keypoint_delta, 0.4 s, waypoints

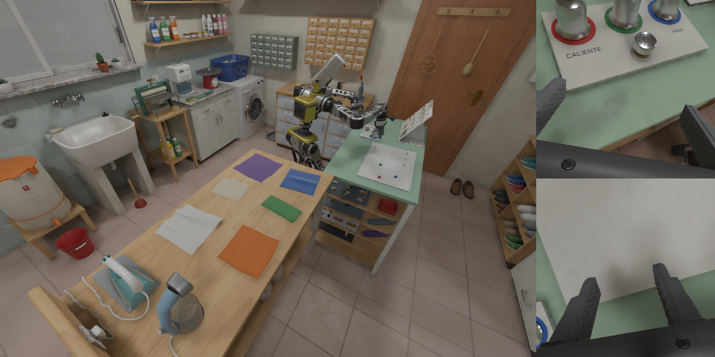R 868 804 1537, 23 96 -17, -60 0 -80, 52. L 872 845 2015, 34 63 -70, -90 0 -43, 110. Base. Camera 1797, 0 63 78, 100 -1 0

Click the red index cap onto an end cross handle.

R471511418498500495503499502 L500499500500501501500500500 B500500501
